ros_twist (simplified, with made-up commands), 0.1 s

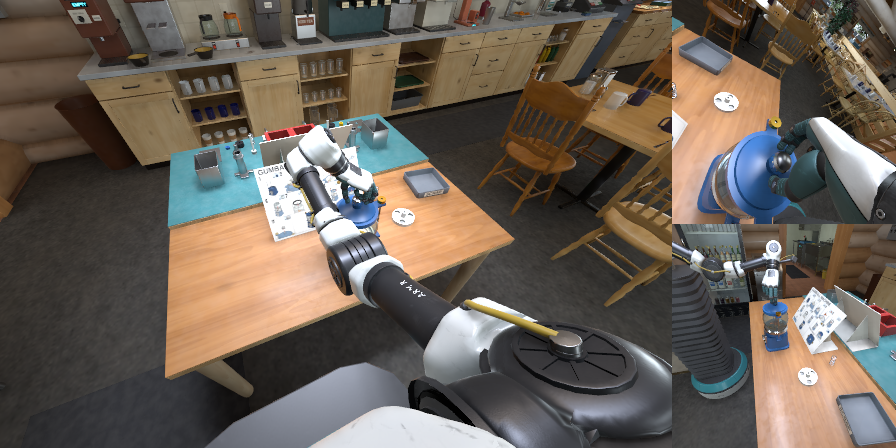R 554 -333 315, 0 0 -100, -39 -92 0, 39, tips 15 19 125, 24 73 125, 6 74 125, -10 40 66, -21 39 59. Base. Head -25 48. Camera 64 -37 838, 61 -28 -74, -42 -91 0

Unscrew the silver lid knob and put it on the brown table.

twist: {linear: {x: -0.001, y: -0.007, z: 0.001}, angular: {x: 0.00, y: 0.00, z: 0.05}}
gripper: {position: 0.033}
thumb: {thumb_x: -0.007, thumb_y: 0.065, thumb_z: 0.000}
index: {index_x: 0.000, index_y: -0.052, index_z: 0.000}
middle: {middle_x: 0.000, middle_y: -0.051, middle_z: 0.000}
ring: {ring_x: 0.000, ring_y: 0.000, ring_z: 0.000}
little: {little_x: 0.000, little_y: 0.000, little_z: 0.000}
cmd_vel: {linear: {x: 0.000, y: 0.000}, angular: {z: 0.00}}
head: {pan: 0.00, tilt: 0.00}
